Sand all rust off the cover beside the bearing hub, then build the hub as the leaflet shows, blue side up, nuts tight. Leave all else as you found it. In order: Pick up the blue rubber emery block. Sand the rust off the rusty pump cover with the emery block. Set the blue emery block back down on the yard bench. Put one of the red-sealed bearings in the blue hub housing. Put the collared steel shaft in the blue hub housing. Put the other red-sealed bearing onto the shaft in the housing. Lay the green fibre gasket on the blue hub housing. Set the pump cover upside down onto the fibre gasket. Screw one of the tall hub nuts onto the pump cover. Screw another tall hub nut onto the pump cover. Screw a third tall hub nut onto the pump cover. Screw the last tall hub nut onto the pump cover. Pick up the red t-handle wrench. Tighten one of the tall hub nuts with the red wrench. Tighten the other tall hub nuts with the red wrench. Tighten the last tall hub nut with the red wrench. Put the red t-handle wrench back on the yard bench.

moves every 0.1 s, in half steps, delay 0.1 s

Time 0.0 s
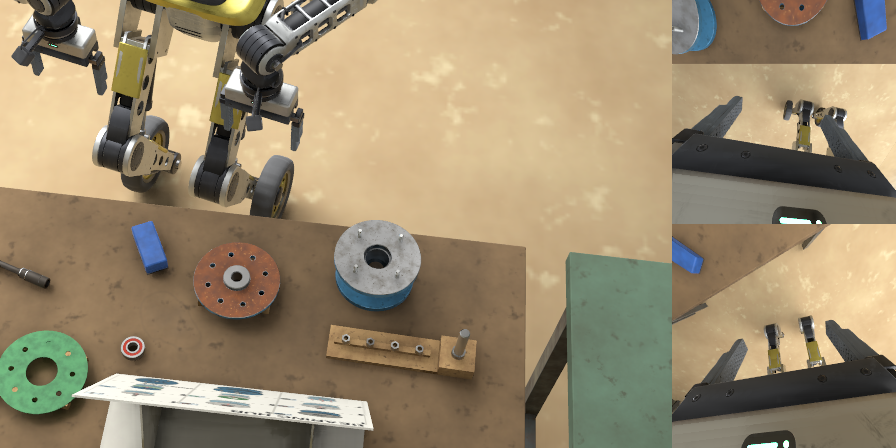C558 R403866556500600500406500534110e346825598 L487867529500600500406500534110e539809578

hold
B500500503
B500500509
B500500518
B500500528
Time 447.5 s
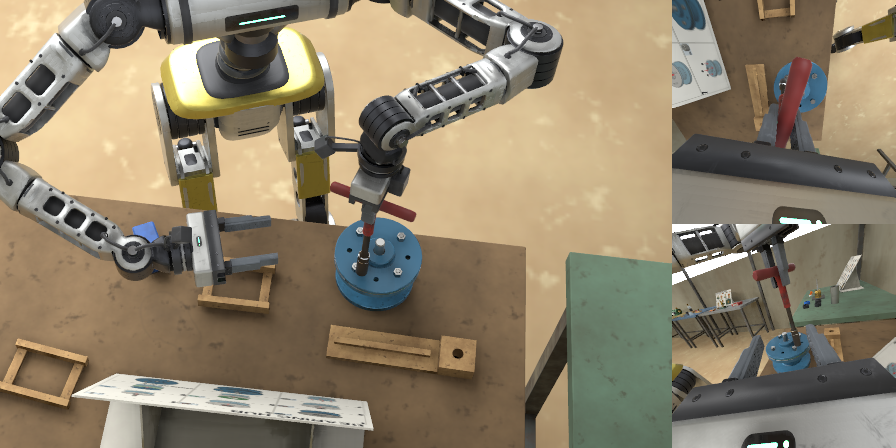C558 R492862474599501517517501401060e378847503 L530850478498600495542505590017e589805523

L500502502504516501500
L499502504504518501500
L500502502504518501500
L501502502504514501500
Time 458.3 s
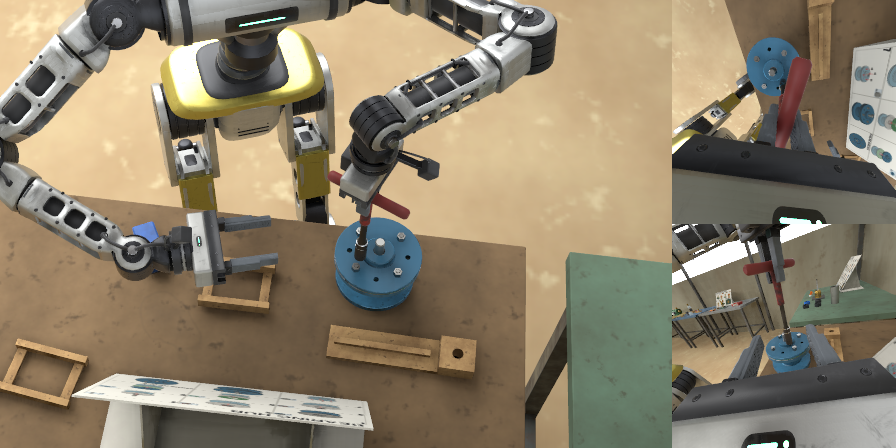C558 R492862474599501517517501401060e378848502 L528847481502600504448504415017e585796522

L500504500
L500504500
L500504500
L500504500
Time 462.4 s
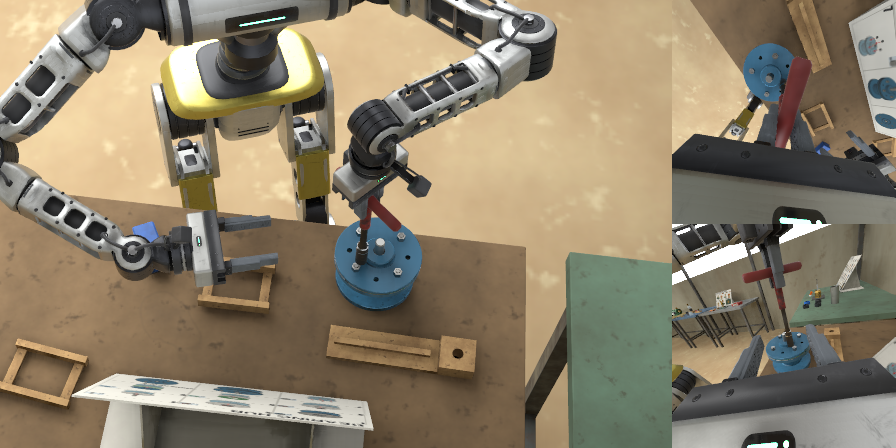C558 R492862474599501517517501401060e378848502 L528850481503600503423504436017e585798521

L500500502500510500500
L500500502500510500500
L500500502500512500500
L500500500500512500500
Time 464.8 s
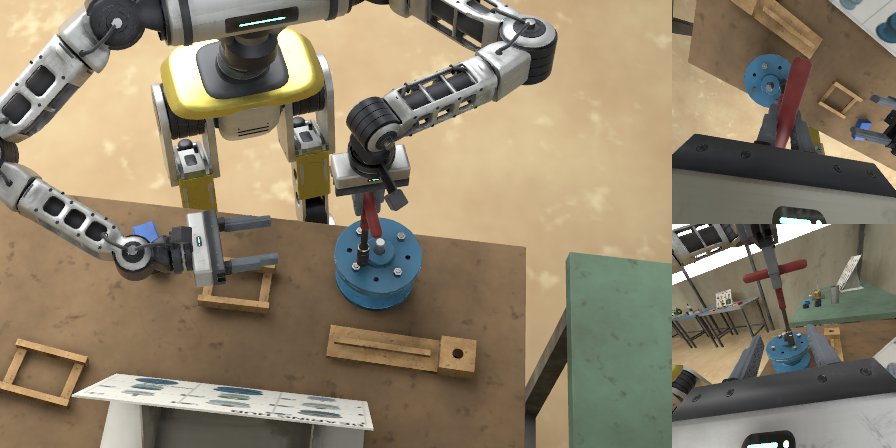C558 R492862474599501517517501401060e378848502 L528850481504600501401504484017e586800521

L502500500500512502500
L502500500500512502500
L498500500500512500500
L498500500500512500500
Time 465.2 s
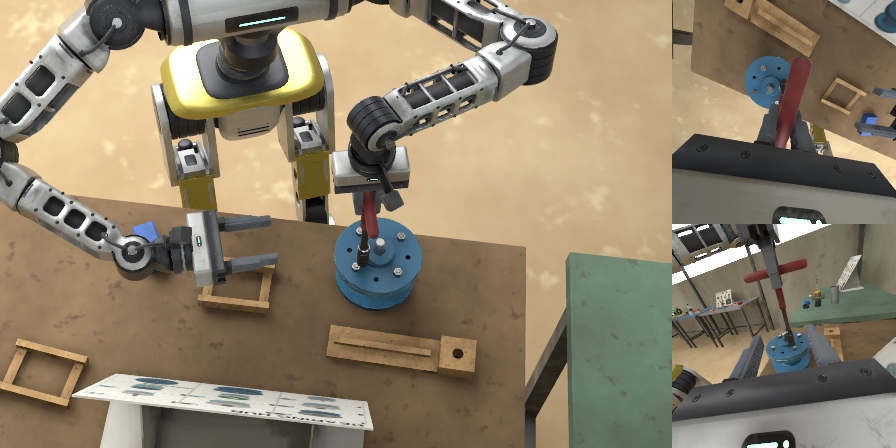C558 R492862474599501517517501401060e378848502 L529850481504600500400504493017e586801521

L498500500500512500500
L502500500500512502500
L500498500500512502500
L498500500500512500500
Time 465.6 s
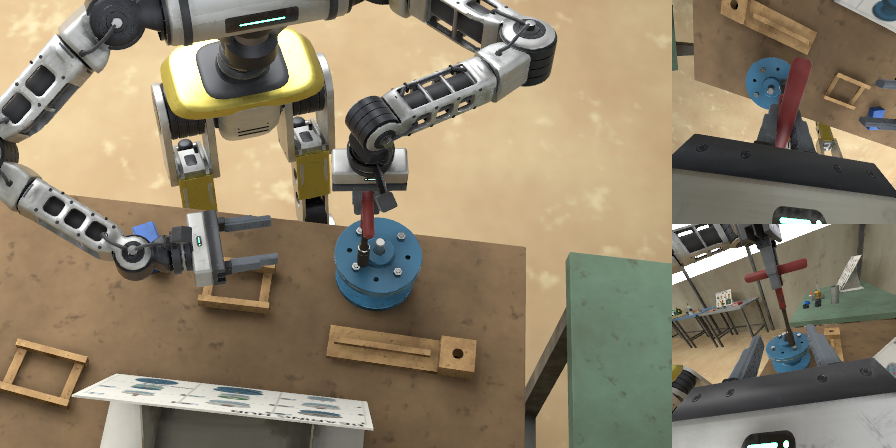C558 R492862474599501517517501401060e378848502 L529850481504600500400504502017e586801521

L498500500500512500500
L498500500500510500500
L500498500500510502500
L500500500500512502500
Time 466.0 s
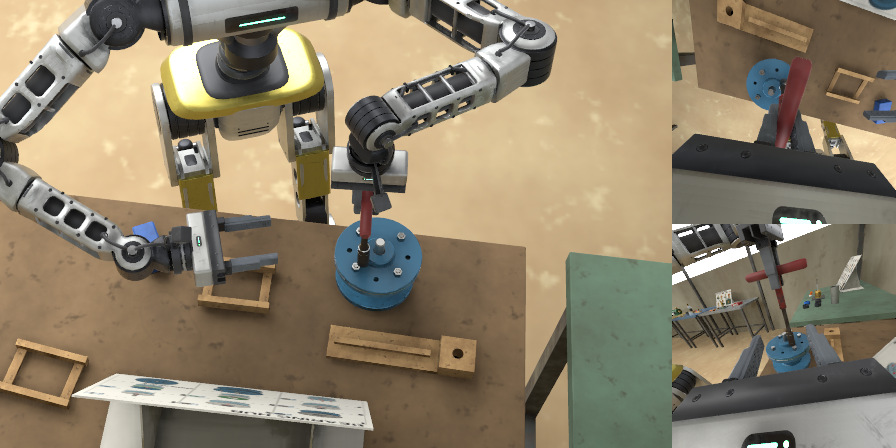C558 R492862474599501517517501401060e378848502 L528850481505600500401505509017e586801521

L500500500500512502500
L498498500500512500500
L498500500500512500500
L500500500500512502500
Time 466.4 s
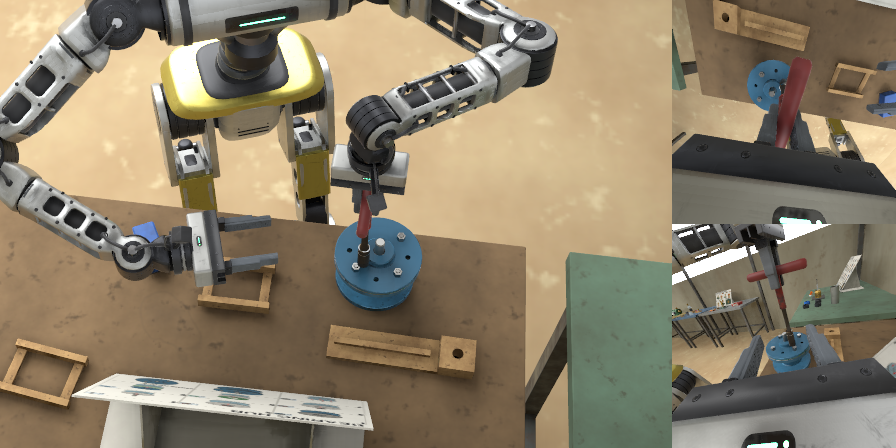C558 R492862474599501517517501401060e378848502 L528850481504600499402504518017e586802521

L500500500500512502500
L500498500500512502500
L496498499500512500500
L500500500500512502500
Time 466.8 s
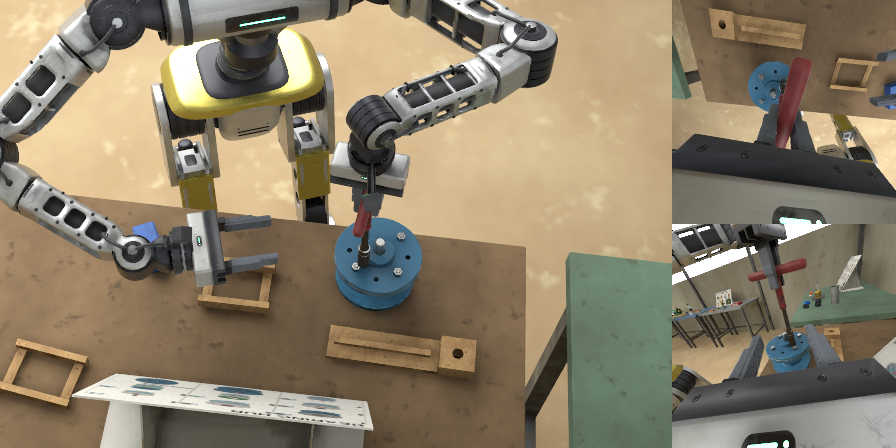C558 R492862474599501517517501401060e378848502 L529850481504600499404504527017e586802521

L500500500500512502500
L500500500500510502500
L496500499500510500500
L500500500500512502500
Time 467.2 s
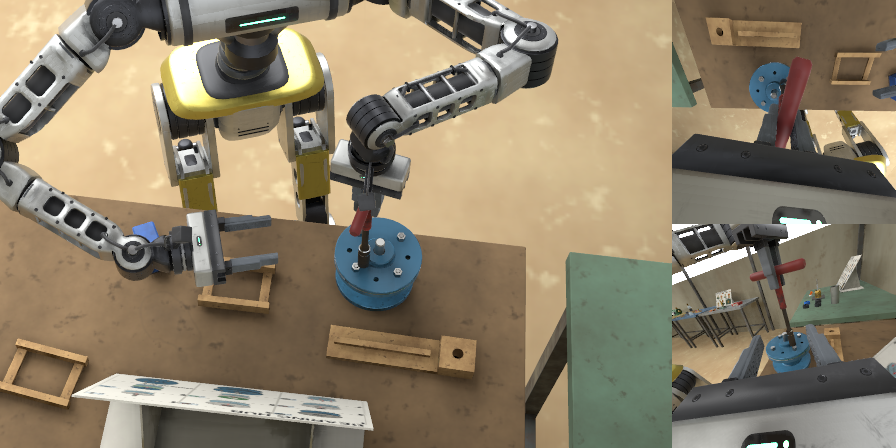C558 R492862474599501517517501401060e378848502 L529850481504600499407504535017e586802521

L498500500500512502500
L498500500500512502500
L498500500500512502500
L499500498501512502500
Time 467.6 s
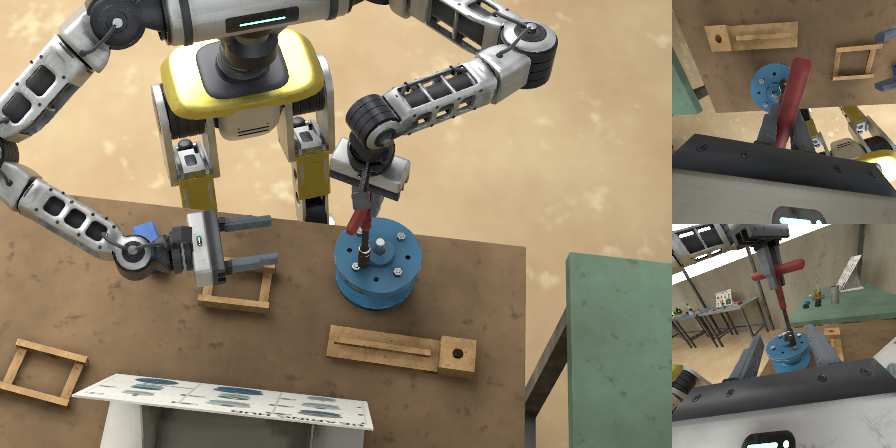C558 R492862474599501517517501401060e378848502 L528850480505600498410505544017e586803521

L498498500500512502500
L498500500500512502500
L498500500500512502500
L498498501500512502500
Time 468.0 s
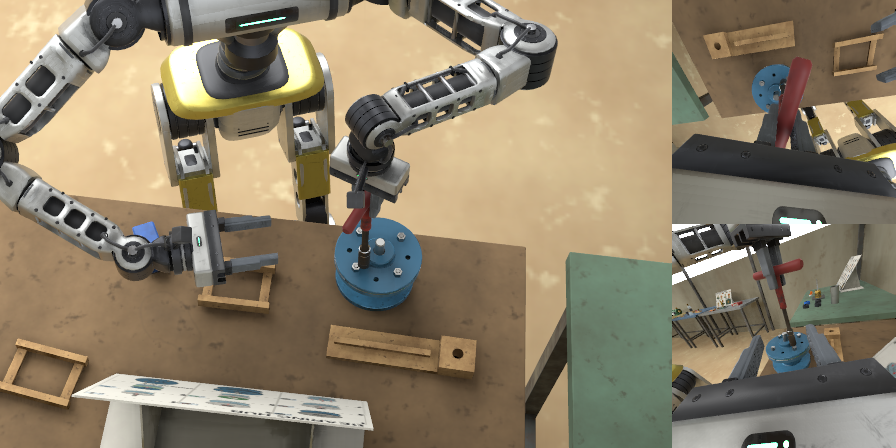C558 R492862474599501517517501401060e378848502 L529850480504600498414505551017e586803521

L498498501500512502500
L500500498501510504500
L500500498501508504500
hold
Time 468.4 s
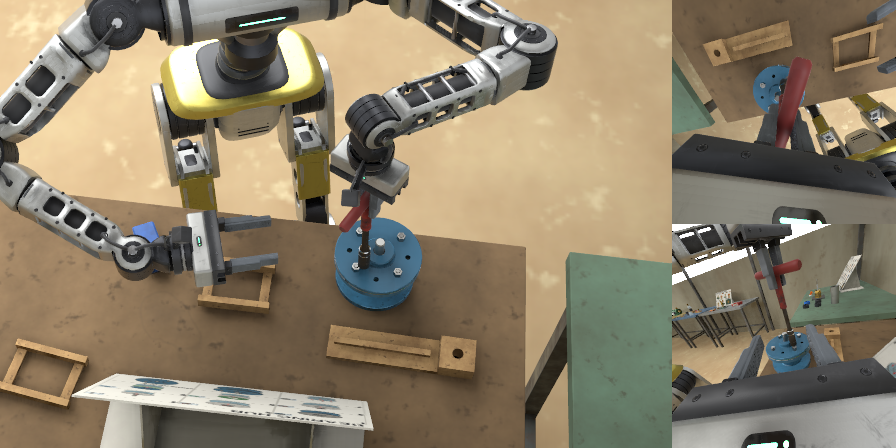C558 R492862474599501517517501401060e378848502 L529850480504600498419504558017e586803521

hold
L498500501500500502500
hold
L500502500
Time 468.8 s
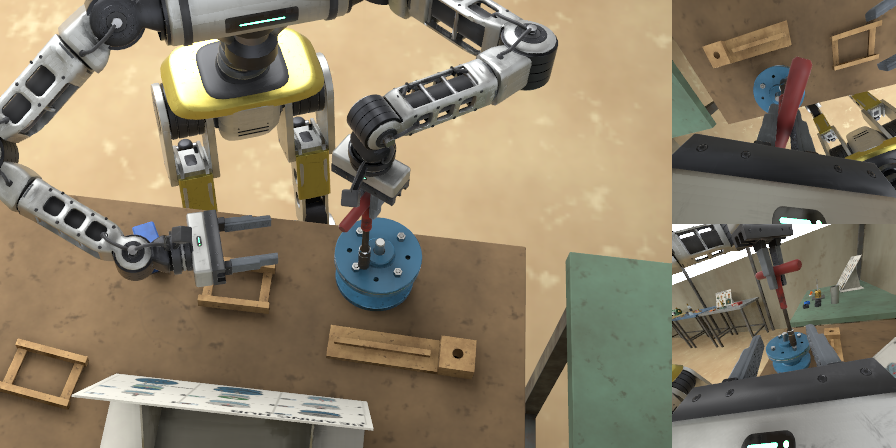C558 R492862474599501517517501401060e378848502 L529850480504600498420505559017e586803521

hold
L502504500
L500504500
hold
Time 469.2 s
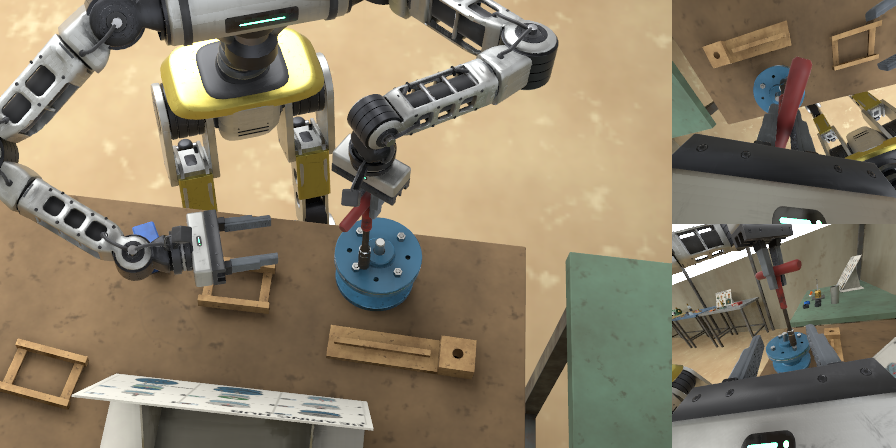C558 R492862474599501517517501401060e378848502 L529850480504600498420504559017e587803521

L500502500
hold
L502504500
hold
hold
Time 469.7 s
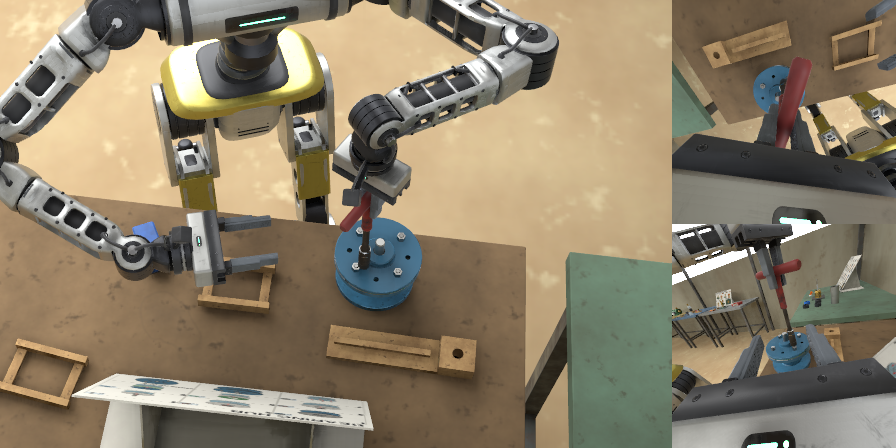C558 R492862474599501517517501401060e378848502 L529850480503600498420504559017e587804521

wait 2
L500506500
hold
L500506500500502500500
L500506500500514500500
L500508500500528500500
L500508498502536500500
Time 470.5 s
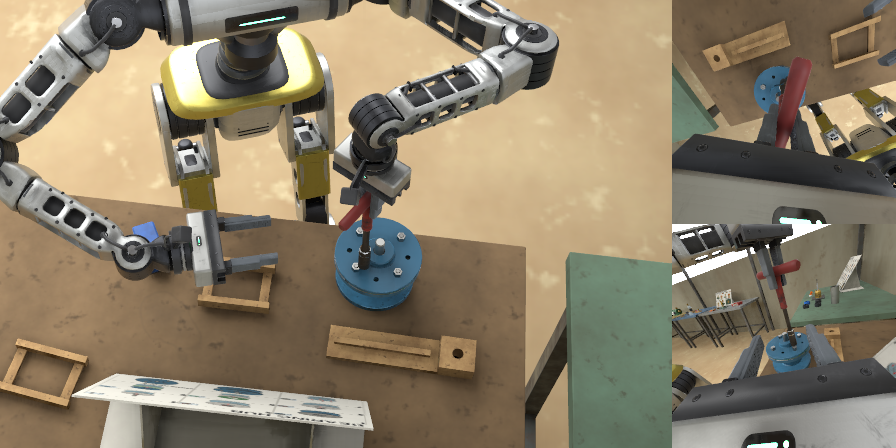C558 R492862474599501517517501401060e378848502 L529850480503600497426504567017e587804521

L500508498502536500500
L502506500501536502500
L499508504500536502500
L499508504500536502500
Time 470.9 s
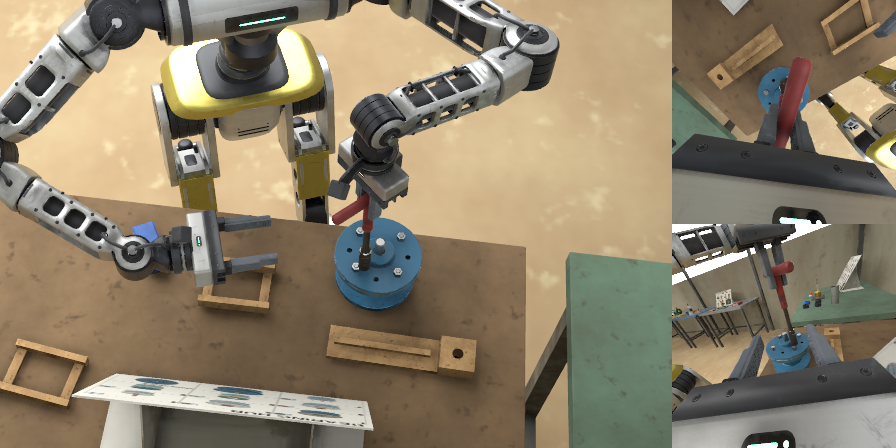C558 R492862474599501517517501401060e378848502 L529850480502600496446505584017e588805522

L498508500502538500500
L499508498504538501500
L502508499503536503500
L500508502501536502500
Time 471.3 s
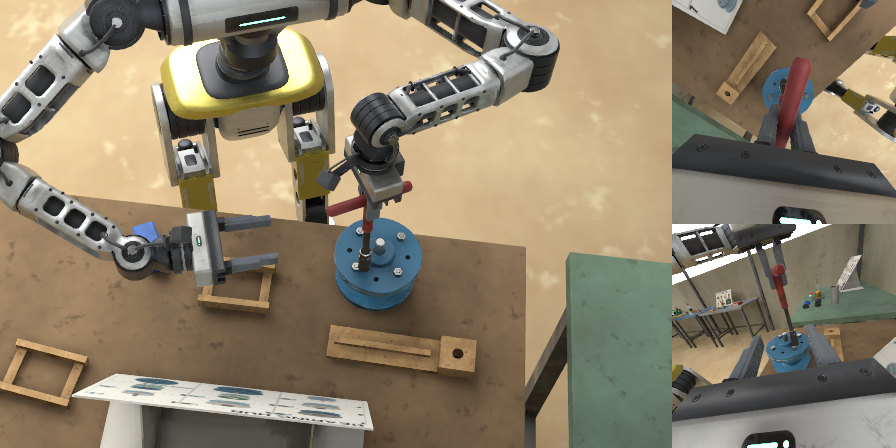C558 R492862474599501517517501401060e378848502 L529850480502600496469505595017e588806522

L499508504501536502500
L500508500504536501500
L500508500504536501500
L500508502504536501500
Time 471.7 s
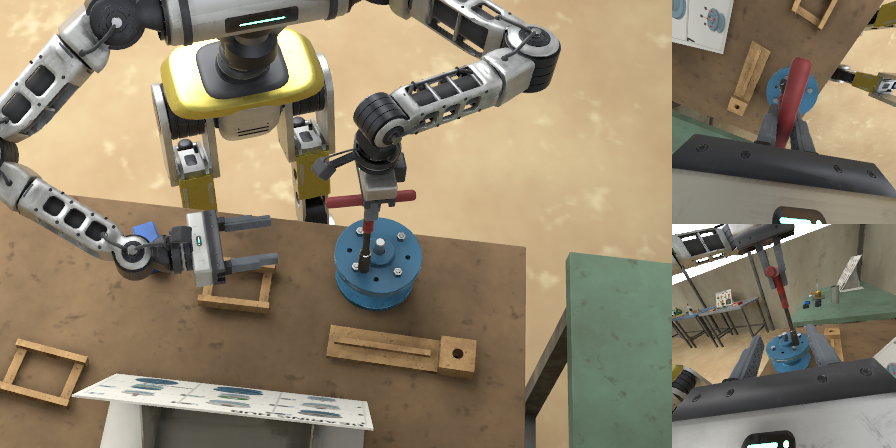C558 R492862474599501517517501401060e378848502 L529850479501600495495505600017e588807522

L502506500503534503500
L504500501
L500498500504502501500
L500496502502492500500
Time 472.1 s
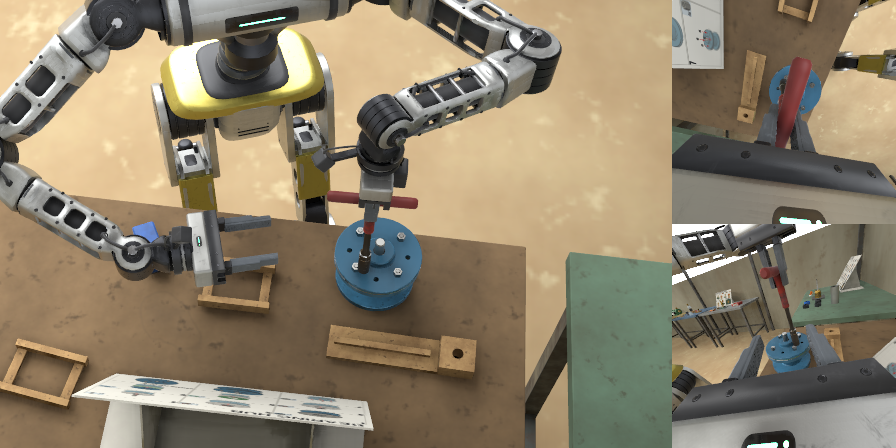C558 R492862474599501517517501401060e378848502 L530850479500600496509504599017e588807522

L500498500500502500500
hold
hold
hold
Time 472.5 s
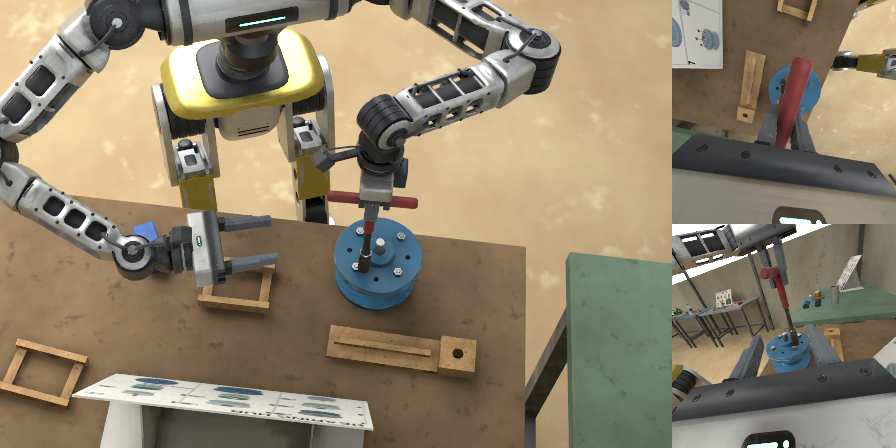C558 R492862474599501517517501401060e378848502 L530850479500600496510504599017e588807522

hold
L500498500500496500500
L499496498502494500500
L499494494504492501500
L496492493504492499500
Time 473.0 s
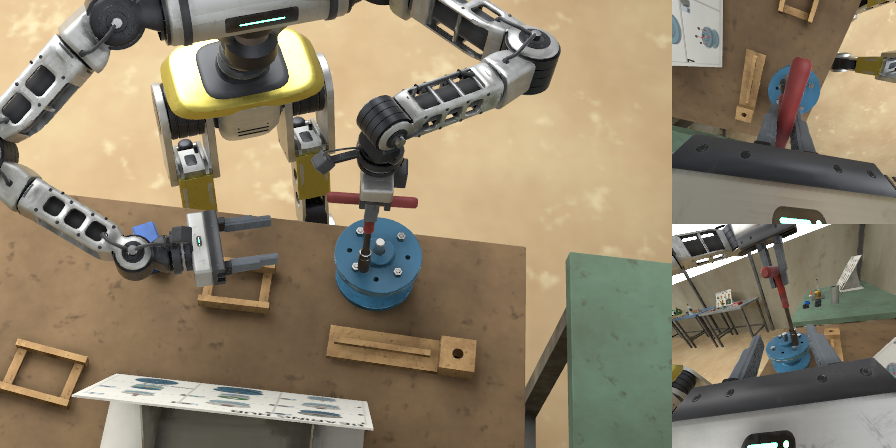C558 R492862474599501517517501401060e378848502 L530849479500600498506502600017e588807522

L493494496502490499500
L491498502500488500500
L491500504500488500500
L489500503500490500500
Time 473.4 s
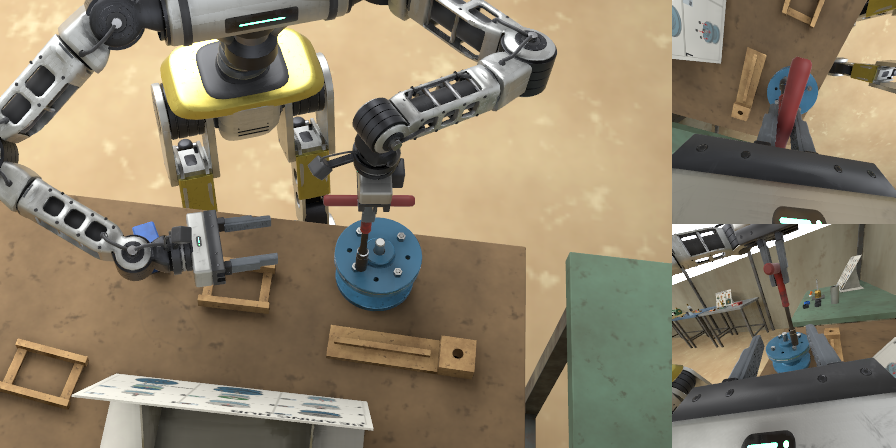C558 R492862474599501517517501401060e378848502 L528849479500600499497501600017e586807520

L492500500502492500500
L494500499
L498500501500498500500
hold
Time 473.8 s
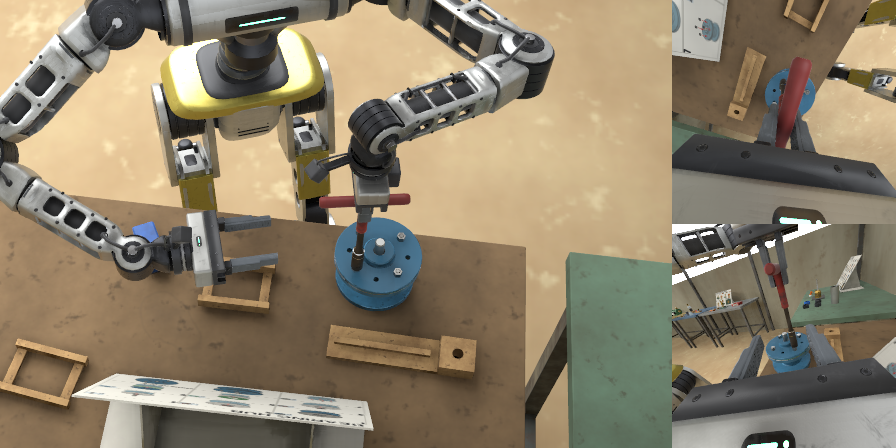C558 R492862474599501517517501401060e378848502 L527849479500600500494500600017e585807519

hold
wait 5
L498500500
L498502500
L498506500
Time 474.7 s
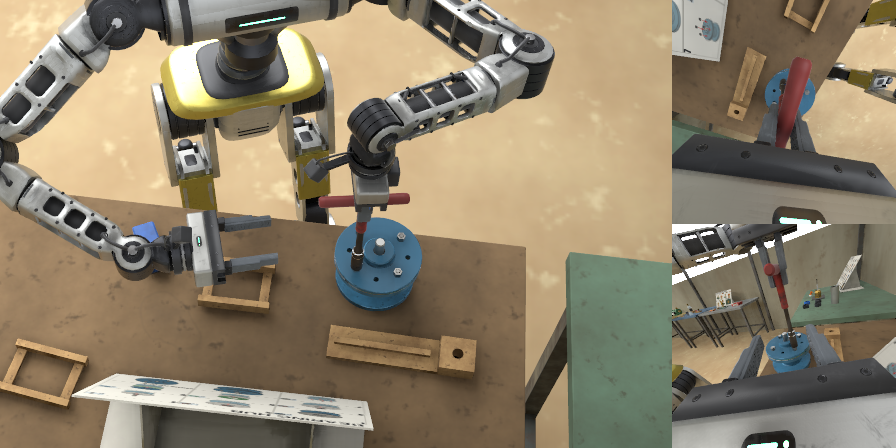C558 R492862474599501517517501401060e378848502 L526849479500600499494501600017e585807519

L500506500
L500506500
L500508500
L500498500
hold
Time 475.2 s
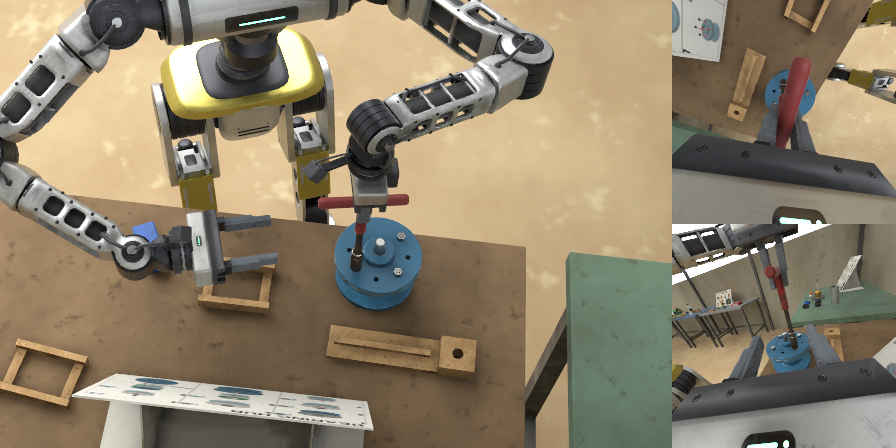C558 R492862474599501517517501401060e378848502 L526850479500600499494501600017e585807519

hold
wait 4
L501498502
hold
hold
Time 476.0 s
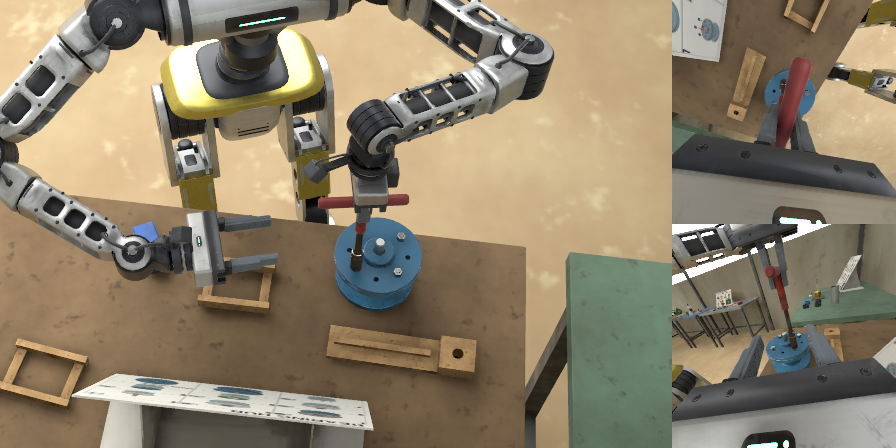C558 R492862474599501517517501401060e378848502 L526850479500600499494501600017e585807519

hold
L500500500
L500502500
hold
L500504500
hold
L500502500
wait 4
L500502500500502500500
L500502500500508500500
L500502500500514500500
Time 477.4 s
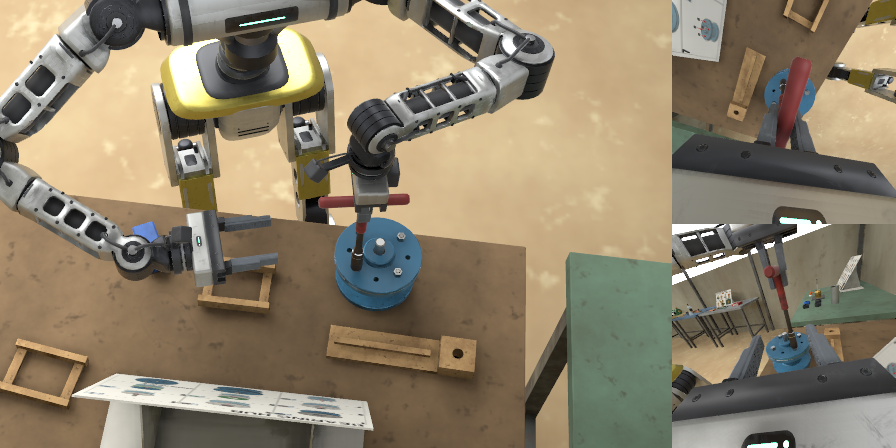C558 R492862474599501517517501401060e378848502 L527850479500600499495501600017e585807520

L500500500500514500500
L500500502500514500500
L500502502500514500500
L501502502500514500500
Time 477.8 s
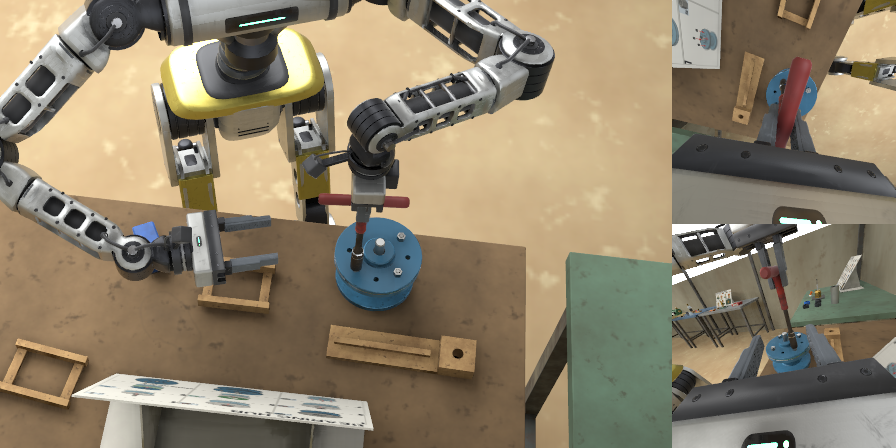C558 R492862474599501517517501401060e378848502 L526850479500600499505501600017e585808520

L502502500500514500500
L502502499502514500500
L499502498502514499500
L498502500500514498500
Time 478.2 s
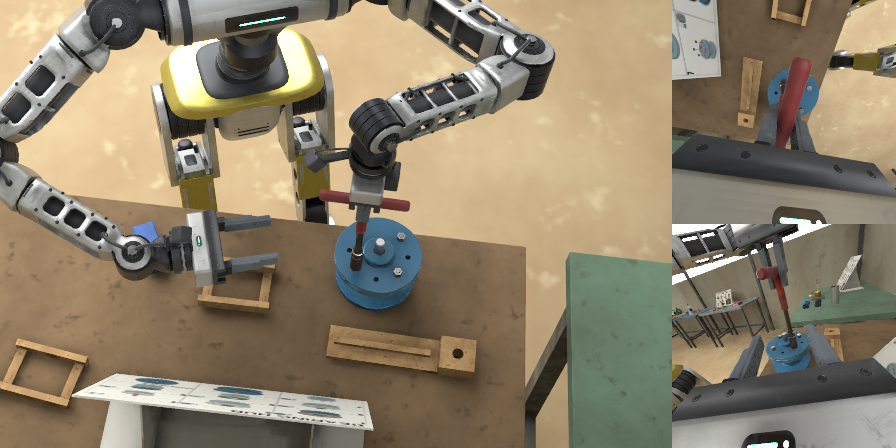C558 R492862474599501517517501401060e378848502 L527850479499600499516501599017e586808520

L502500500500514500500
L502500500500514500500
L502502500500514500500
L498502500500514498500
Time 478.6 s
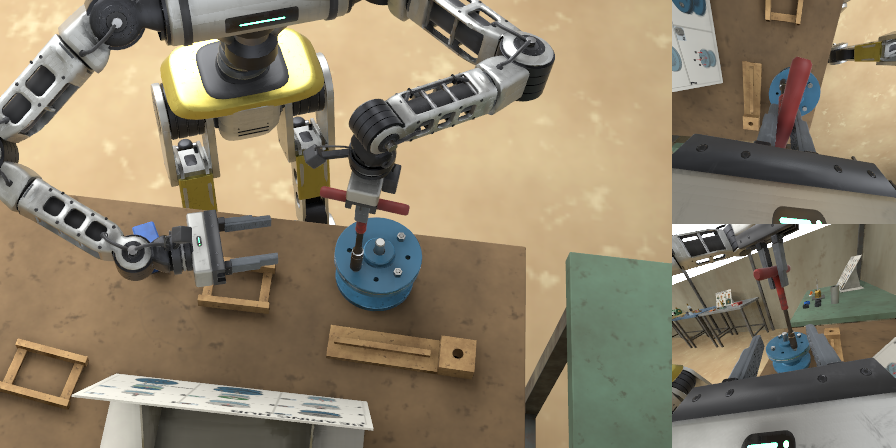C558 R492862474599501517517501401060e378848502 L527850479499600499527501596017e586808520

L498502500500514498500
L502500500500514500500
L502500500500514500500
L502502500500514500500
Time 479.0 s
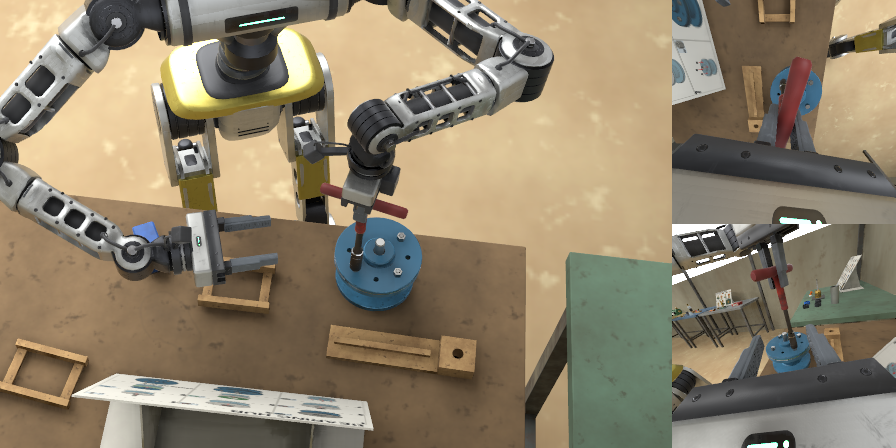C558 R492862474599501517517501401060e378848502 L527850479499600499537501593017e586809520

L500502500500514498500
L502500500500514500500
L502500500500514500500
L502502500500514500500
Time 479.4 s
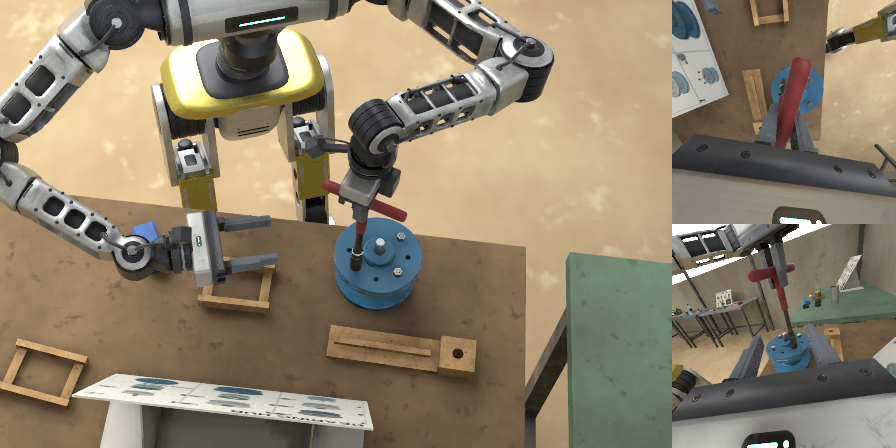C558 R492862474599501517517501401060e378848502 L527850479499600500545501589017e586809519

L498502501499514498500
L498502501499512498500
hold
hold
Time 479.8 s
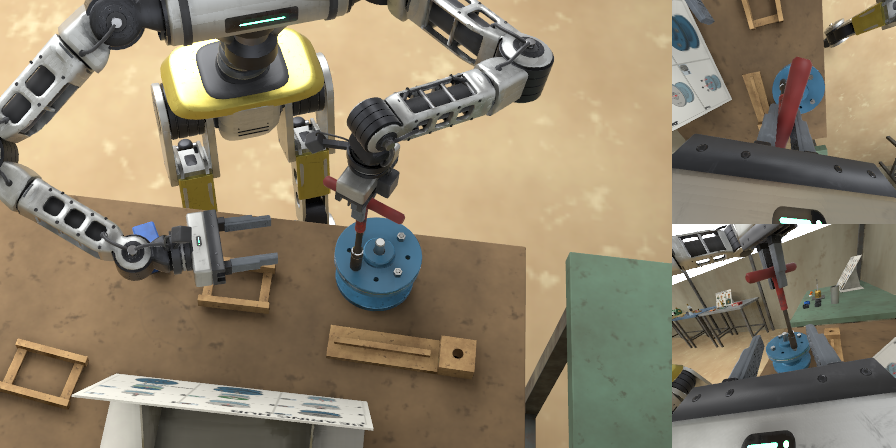C558 R492862474599501517517501401060e378848502 L526850480500600499554501584017e585809519

L500498500
L502498500500498500500
L502496500500488500500
L500496498500478500500
L500496498500484500500
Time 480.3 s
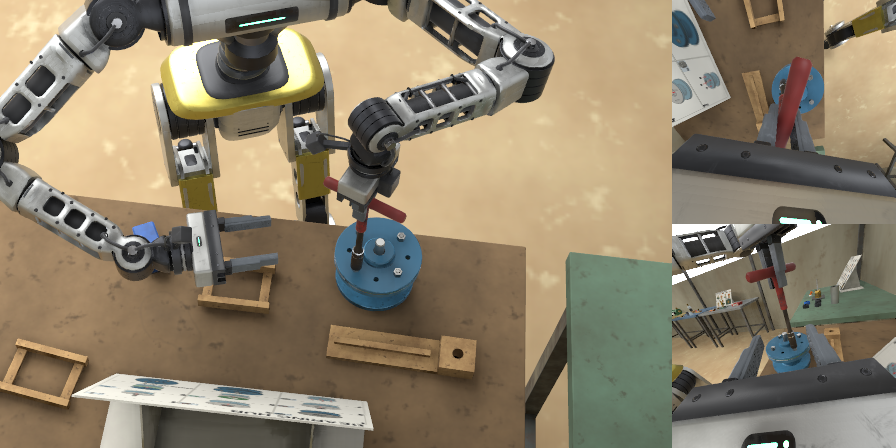C558 R492862474599501517517501401060e378848502 L527849480500600499546501589017e586809519

hold
hold
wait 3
L498498501
hold
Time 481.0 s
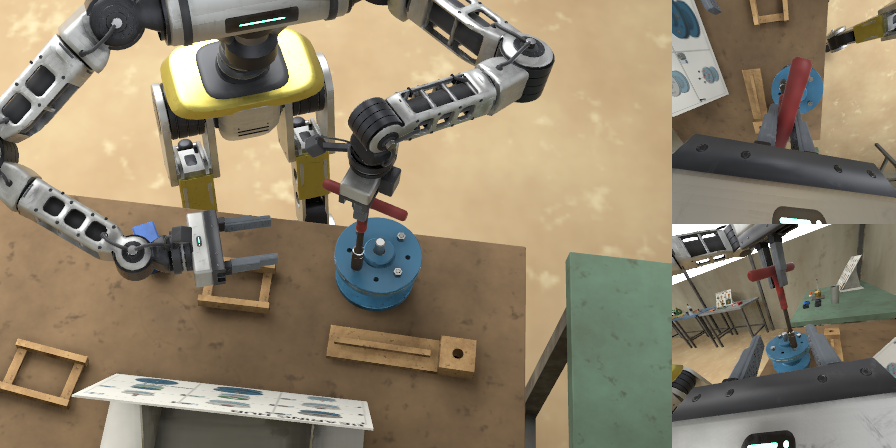C558 R492862474599501517517501401060e378848502 L527849479500600499544501590017e586809519

hold
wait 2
L500502500
L500506500
L500506500
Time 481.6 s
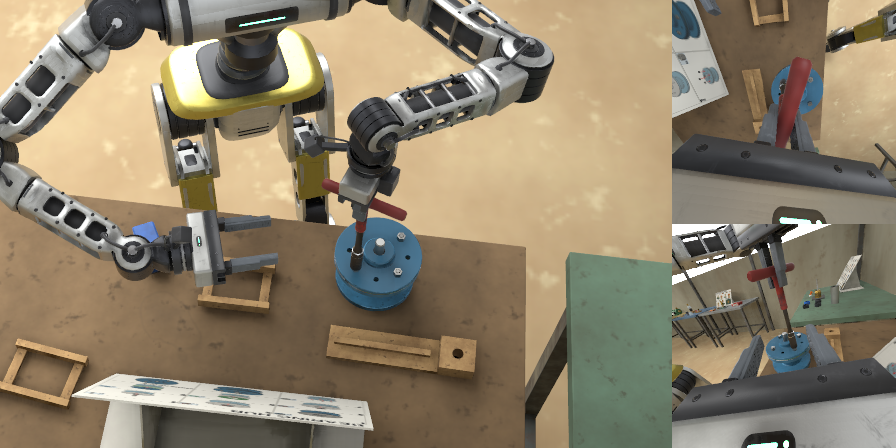C558 R492862474599501517517501401060e378848502 L526850480500600499544501590017e585809519

L500508500
hold
hold
L500506500
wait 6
L500506500500498500500
L500506500500494500500
L500506500500490500500
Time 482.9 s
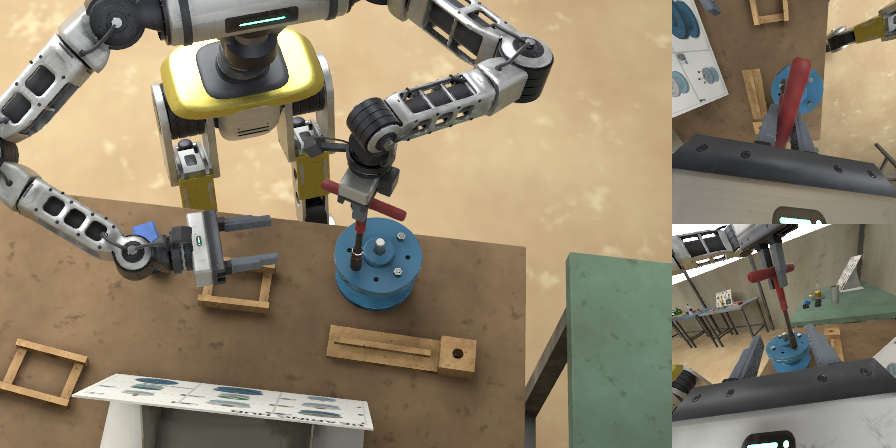C558 R492862474599501517517501401060e378848502 L526850480500600499543501590017e585809519

L500506500500490500500
L500506500500490500500
L504506499501490502500
hold
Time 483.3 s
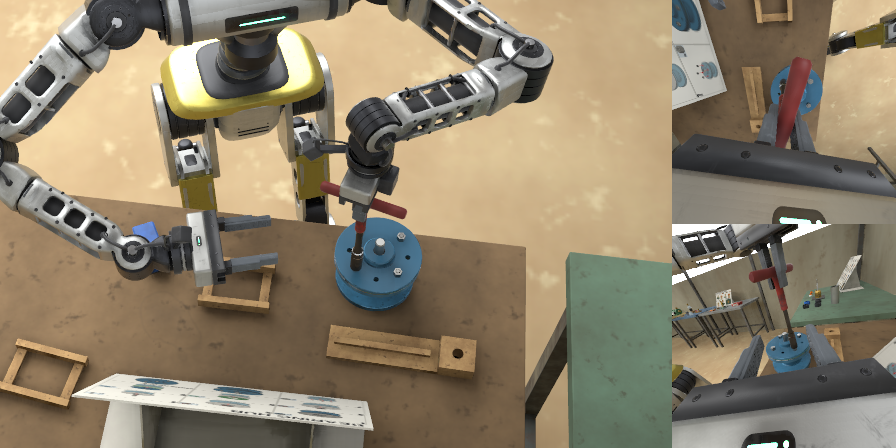C558 R492862474599501517517501401060e378848502 L526850480500600499537501593017e585809519

L500506500500502500500
L498506500500508498500
L502506500500510500500
L502506500500510500500
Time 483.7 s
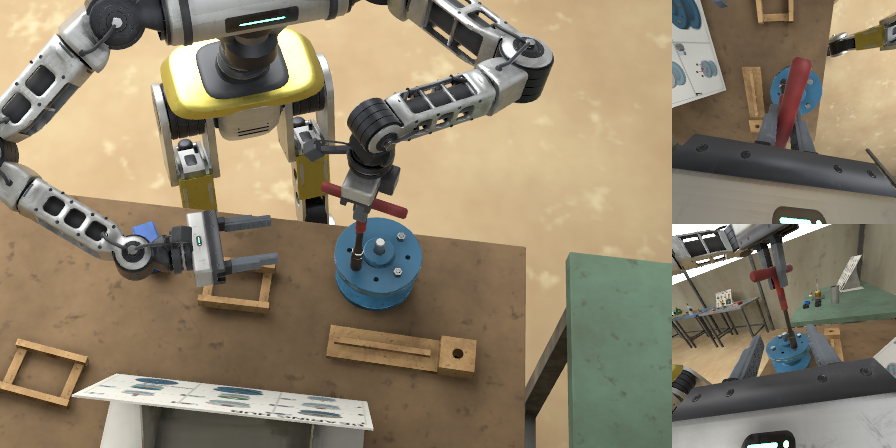C558 R492862474599501517517501401060e378848502 L526850479500600499539500592017e585809519

L502506500500510500500
L502506500500510500500
L500502500500510500500
L500500500500510500500
